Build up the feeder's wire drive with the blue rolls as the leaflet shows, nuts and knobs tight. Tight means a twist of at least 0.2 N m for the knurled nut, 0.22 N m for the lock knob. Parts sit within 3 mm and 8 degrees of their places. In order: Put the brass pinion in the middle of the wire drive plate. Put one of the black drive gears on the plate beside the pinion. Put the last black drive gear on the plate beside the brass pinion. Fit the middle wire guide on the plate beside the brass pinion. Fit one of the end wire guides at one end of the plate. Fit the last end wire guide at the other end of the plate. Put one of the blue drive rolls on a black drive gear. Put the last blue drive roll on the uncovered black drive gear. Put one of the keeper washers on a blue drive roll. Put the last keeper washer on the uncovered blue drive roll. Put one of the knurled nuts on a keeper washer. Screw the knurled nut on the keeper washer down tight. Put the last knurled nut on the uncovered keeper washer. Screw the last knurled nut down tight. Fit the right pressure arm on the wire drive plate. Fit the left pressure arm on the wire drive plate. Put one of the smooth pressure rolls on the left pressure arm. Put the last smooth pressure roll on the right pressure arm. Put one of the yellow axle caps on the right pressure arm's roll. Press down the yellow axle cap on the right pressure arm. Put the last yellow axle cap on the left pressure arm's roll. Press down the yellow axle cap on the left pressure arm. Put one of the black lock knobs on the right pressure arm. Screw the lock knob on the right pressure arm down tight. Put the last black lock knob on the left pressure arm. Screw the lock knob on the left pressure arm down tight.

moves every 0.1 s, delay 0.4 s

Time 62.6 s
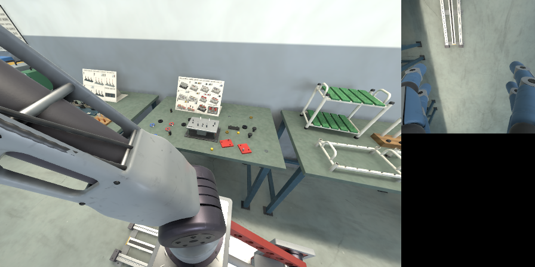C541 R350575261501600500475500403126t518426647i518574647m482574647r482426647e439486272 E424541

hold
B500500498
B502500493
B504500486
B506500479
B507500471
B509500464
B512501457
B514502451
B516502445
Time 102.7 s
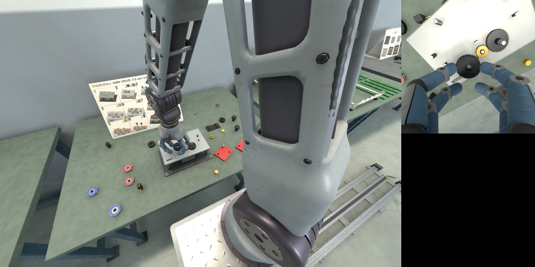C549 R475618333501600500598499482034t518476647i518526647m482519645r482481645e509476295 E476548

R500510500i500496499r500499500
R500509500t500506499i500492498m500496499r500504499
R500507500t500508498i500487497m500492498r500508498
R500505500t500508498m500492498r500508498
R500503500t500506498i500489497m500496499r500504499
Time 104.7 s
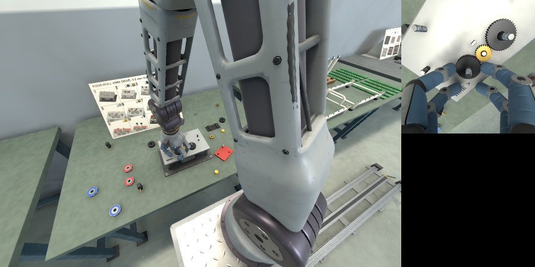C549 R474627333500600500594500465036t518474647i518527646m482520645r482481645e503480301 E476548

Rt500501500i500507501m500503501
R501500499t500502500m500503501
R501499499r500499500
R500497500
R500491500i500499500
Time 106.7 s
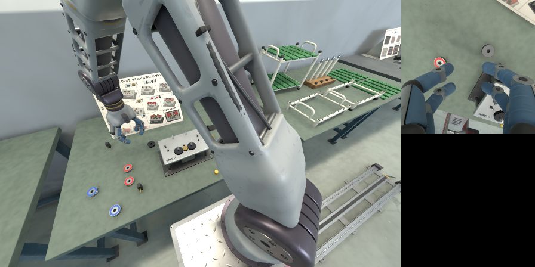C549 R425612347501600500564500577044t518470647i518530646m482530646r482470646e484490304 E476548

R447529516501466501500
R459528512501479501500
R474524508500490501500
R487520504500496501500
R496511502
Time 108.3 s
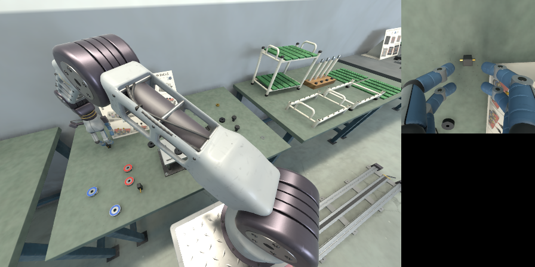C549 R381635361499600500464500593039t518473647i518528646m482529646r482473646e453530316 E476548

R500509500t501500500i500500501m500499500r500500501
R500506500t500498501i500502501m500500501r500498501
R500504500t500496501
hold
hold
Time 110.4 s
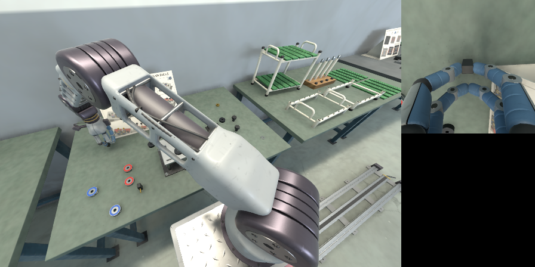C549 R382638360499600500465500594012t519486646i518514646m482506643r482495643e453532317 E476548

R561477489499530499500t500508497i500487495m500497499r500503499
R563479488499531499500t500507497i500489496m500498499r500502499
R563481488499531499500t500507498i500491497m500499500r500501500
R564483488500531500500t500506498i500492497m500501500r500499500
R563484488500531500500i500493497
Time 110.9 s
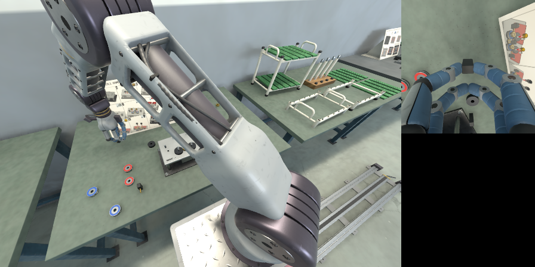C549 R405626356499600501497499600013t519486646i518514646m482506643r482494643e466510313 E476548

R564485488499531499500t500505498i500494498m500501500r500499500
R564486488499530499500t500504499m500502501r500498501
R565488488499530499500t500505498r500499500
R565489488500530499500i500493498m500500501
R564492489500528499500
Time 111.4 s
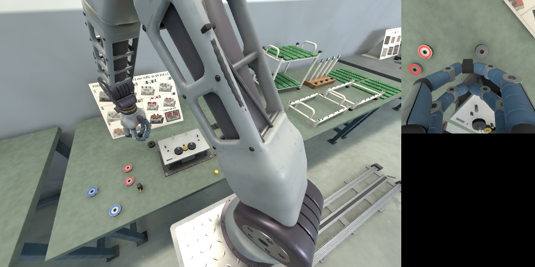C549 R433618351499600501544500590013t519485647i518515646m482508644r482493644e486490307 E476548

R561496489500524500500
R551502490499517500500m500500499
R539507492500510499500
R523511496t500504499i500493498m500501500r500500501
R512512498500501499500t500505498m500499500r500501500
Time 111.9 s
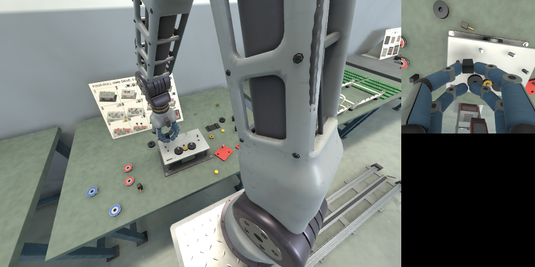C549 R466612344500600501583500556014t519485646i518515647m482509645r482492644e507478298 E476548

R503509500i500491497
Ri500492497m500499500
Ri500493497m500501500
Rt500504499i500494498r500499501
R500500500
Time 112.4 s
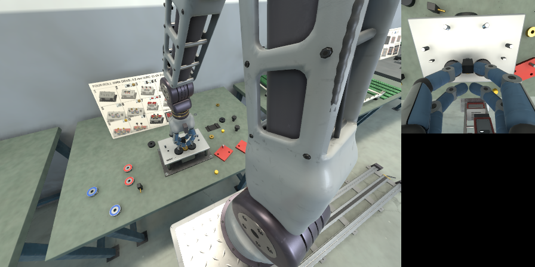C549 R483616341500600501591500541014t519485647i518515647m482509644r482492644e514475297 E476548

Ri500493498
R499501500500499500500i500494498
R499502500m500501501r500499500
R499503500500499500500t500503499i500496499m500502501r500498500
R500504500m500503501
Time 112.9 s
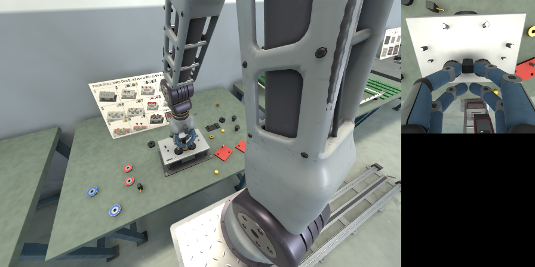C549 R483617341500600500591500541014t519485647i518515647m482509644r482491645e514475298 E476548

R500506500i500497499r500498501
R500508500i500496499
R500509500i500495498m500499500r500501500
R500508500t500504498i500494498
R500506500
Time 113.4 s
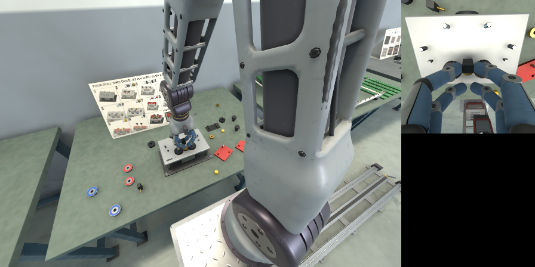C549 R483618341500600500591500542014t519485647i518515647m482511645r482490645e513476298 E476548

R500504500
Ri500494498m500499499r500501499
Rt500506498i500492497m500496498r500504498
Rt500507498i500490497m500495498r500505498
Rt500508497i500488496m500494498r500506498
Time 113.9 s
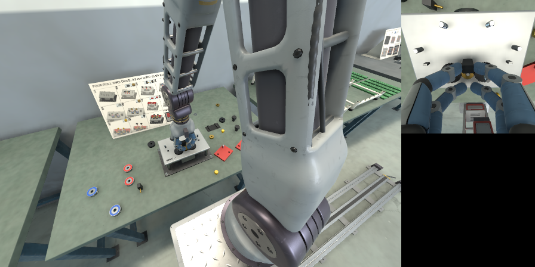C549 R483622341500600500591500542014t519485646i518515647m482511645r482490645e511477301 E476548

Rt500506498i500491497m500497499r500503499
Rt500502499i500497499m500500499r500500499
R500500500t500499500i500501500m500502500r500498500
hold
Rt500499500i500501500m500502501r500498501
Rt500499500i500501500m500502501r500498501
Rt500497500i500503500m500504501r500496501
Rt500494500i500506500m500510501r500490501
Rm500511502r500489502
Rr500490502
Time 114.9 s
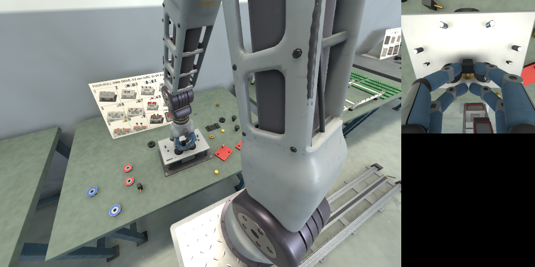C549 R483622341500600500591500542017t519483646i518516647m482509644r482492644e511478301 E476548

Rm500505501
Ri500501500
Rm500502500r500498500
hold
hold
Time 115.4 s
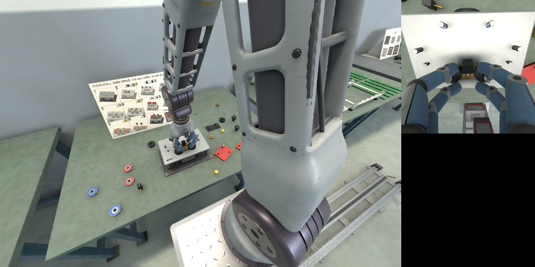C549 R483622341500600500591500542028t519477646i518522647m482520646r482481646e511478302 E476548

R500499500
R500496500
R500490500
R499484499500499500500
R491481492500494500500
R480482483500485500500
R465491471500469500500
R455501462500453500500
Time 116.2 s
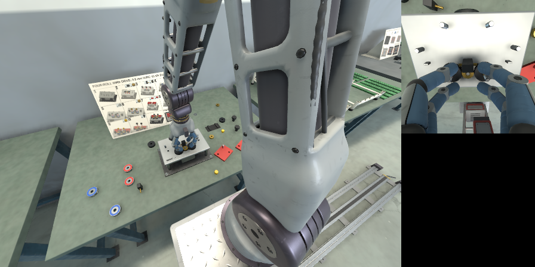C549 R483620341500600500591500542029t519477646i518523647m482523646r482477647e512477300 E476548

R449511456500443500500
R448516455500440500500
R448523456499440500500
R450528458499442500500
R457532463499451500500
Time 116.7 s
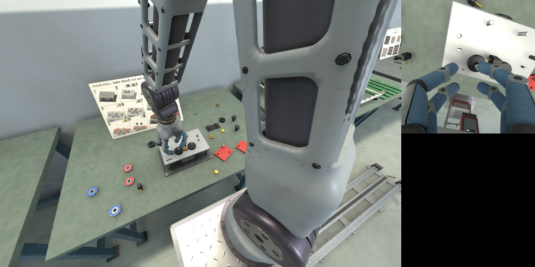C549 R473614333500600501574499567029t519477646i518523647m482523646r482477646e510475292 E476548

R466532470500463501500
R479528482500479501500
R490522492500491501500
R497513498
hold
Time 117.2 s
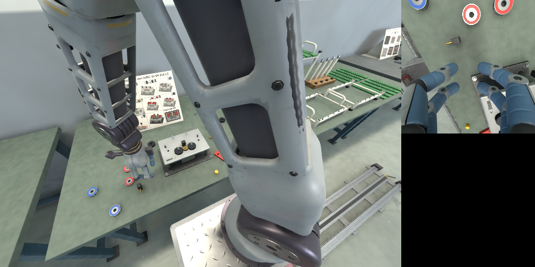C549 R446625310501600501476500597029t519477646i518523647m482523646r482477646e490482289 E476548

hold
hold
R500501500
R499503500
R499506500
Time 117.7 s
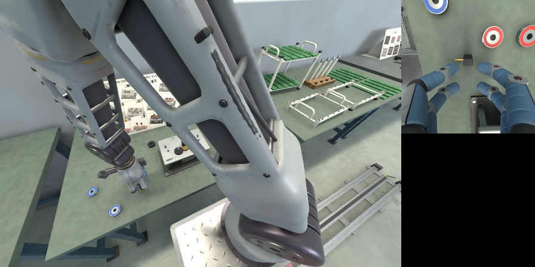C549 R440635305500600501458499591029t519477646i518523647m482523646r482477646e480487289 E476548

R499509501500501500500
R500511501
R500512500
R500511500
R500510500
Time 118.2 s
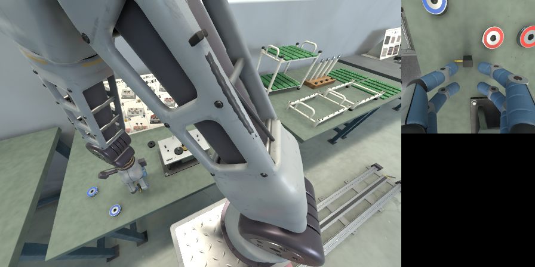C549 R440636305500600501458499591029t519477646i518523647m482523646r482477646e479488289 E476548

R500506500
R500504500
hold
hold
hold
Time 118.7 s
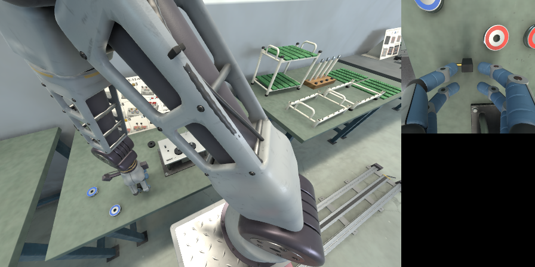C549 R440641305500600501459499591029t519477646i518523647m482523646r482477646e475491291 E476548

Rt500501500i500498500r500501500
R500500500500499500500t500504500i500495500m500496500r500505500
Ri500495500
Rt500504500i500495500r500505500
Rt500504500i500495500m500496500r500505500
Rt500504500m500496500r500504500
R500498501t500503500
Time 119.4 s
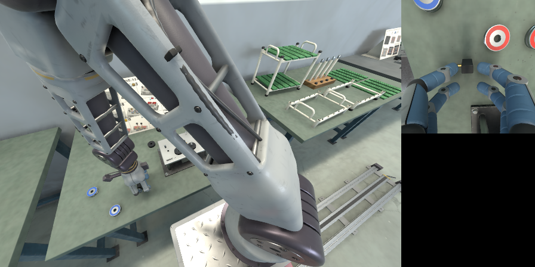C549 R440642305500600501459499591026t519479646i518521647m482522646r482478647e474492291 E476548

R501496501t500504498i500492497m500495498r500507497
R501490501t500513494i500479490m500483492r500519491
R502485502500497500500t500519491i500471485m500475487r500526486
R506476510500487500500t500517492i500474487m500482491r500518491
R511470519500474500500i500476489m500486494r500514494
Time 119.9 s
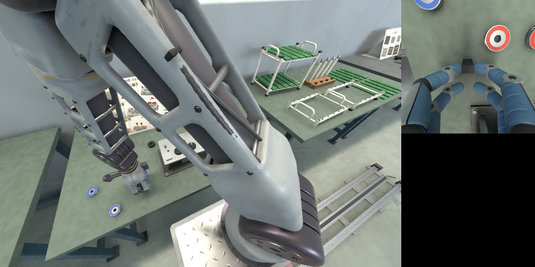C549 R440642305500600501458499591016t519484647i518516647m482516646r482485647e474492291 E476548

R516466528500460500500t500516493i500477489m500487494r500512494
R519466533500451499500t500515494i500479490m500489495r500511495
R522468537501447499500t500514494i500480491m500490495r500509495
R523471538501446499500t500513495i500482492m500492496r500508496
R524474539501446499500t500512495i500483493m500492497r500507497
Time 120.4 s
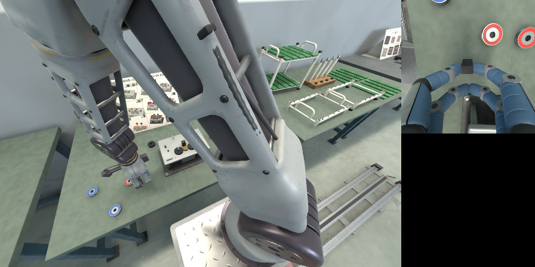C549 R442634308499600500448499586012t519485646i518513646m482507642r482496642e483486291 E476548

R523477540501447499500m500493497r500506497
R522484538501455499500t500511496i500484494
R520493534500466499500i500485494m500494498r500505498
R514504523500480499500
R507511512t500510496i500486494m500495498r500504498
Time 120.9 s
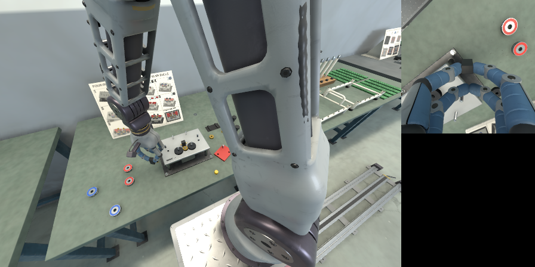C549 R453617327499600500400499508012t519485646i518513646m482507643r482496642e499479293 E476548

R502511503501498500500t500509497i500487495m500497499r500503499
Rt500508497i500488496m500498499r500502499
Ri500489496r500501499
Rt500507498i500490497m500499500r500501500
Ri500491497r500501500
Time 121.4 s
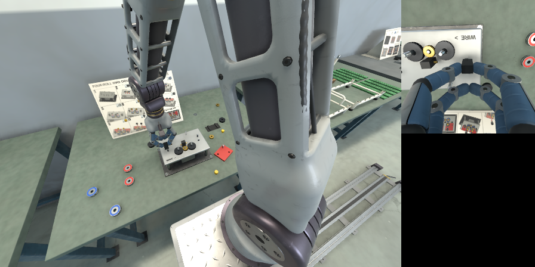C549 R461615341500600499409500459013t519485646i518514646m482507643r482495643e503479299 E476548

Rt500506498m500501500r500500501
R500501500t500505498i500493497m500501500r500498500
R500501501500499500500t500504498i500494498m500503501r500497501
R501503501t500503498i500495498m500503501r500496501
R500504501t500504498i500494498m500502501r500498501
R500506500t500507498i500491497m500497499r500503499
R500507500t500511496i500486494m500492496r500509496
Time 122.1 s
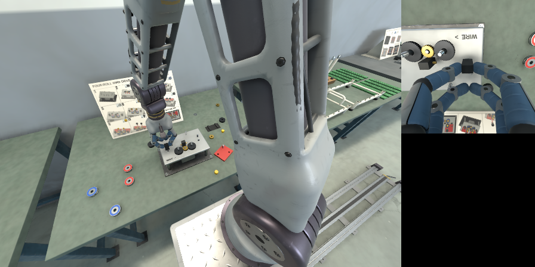C549 R462617341500600500409500459013t519485647i518514647m482509644r482494644e503479300 E476548

R500509500t500512495i500484493m500490495r500510495
R500509500t500511496i500484494m500494498r500506497
R500507500t500509497i500486495m500496499r500504499
R500504500r500503499
Rt500508497i500488495m500498499r500502499
